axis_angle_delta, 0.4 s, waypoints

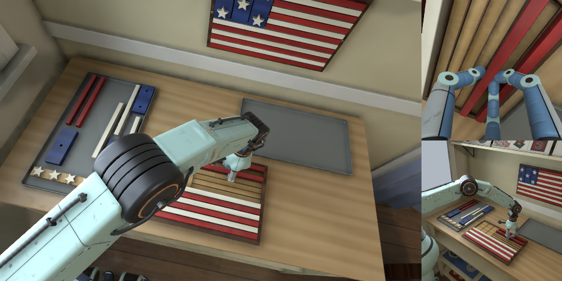R 475 -418 868, -7 2 -100, 99 -8 -7, 11, tips 0 -20 147, 7 8 143, -7 8 143. Base. Camera 160 -308 1647, 47 -3 -88, 14 -99 10

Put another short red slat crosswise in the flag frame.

position: 0.0 0.0 0.2; gripper: 2.1; thumb: 0.0 -0.5 -0.1; index: 0.5 0.2 0.0; middle: -0.4 0.2 0.0
base: 0.0 0.0 0.0
